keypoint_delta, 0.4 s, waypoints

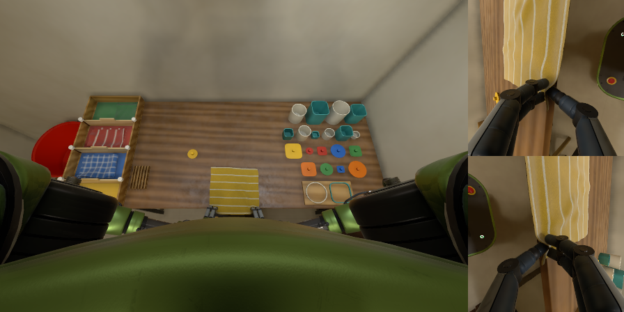R 98 946 79, -17 68 71, 0 -72 69, 0, tips 0 -5 147, 12 7 148, -12 6 148. L -98 946 84, 17 68 71, -1 72 -69, 0, tips 0 8 146, 12 -4 148, -12 -6 147. Base. Head 0 69. Camera 963, 0 93 36, 100 0 0

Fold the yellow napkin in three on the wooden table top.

R501490510500509488500510490t500515493i500488495m500489495 L500488509500510488500512490t500487494i500512495m500509496 B500500500 E500500
